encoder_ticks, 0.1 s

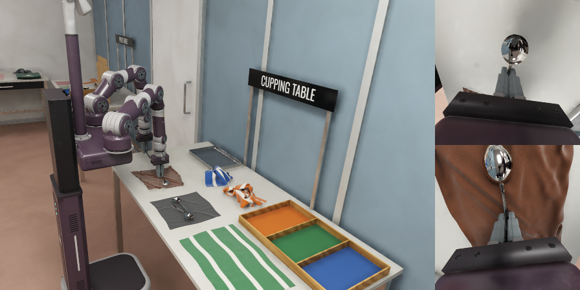R joints -39 73 -5 106 1 7 -51, 358 50 17, 0 0 -100, -100 2 0, 9. L joints 21 45 24 107 1 3 -112, 363 304 70, 0 0 -100, 100 0 0, 5. Torso joints 805. Base. Camera -324 -1560 885, 52 78 -36, 84 -53 6
1608,2873,1986,3251,2062,2129,1463,9,2284,2563,2325,3269,2065,2084,769,5,805,0,0,2048

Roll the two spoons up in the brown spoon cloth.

1608,2873,1986,3251,2062,2131,1468,24,2284,2563,2325,3270,2065,2084,769,0,805,0,0,2048
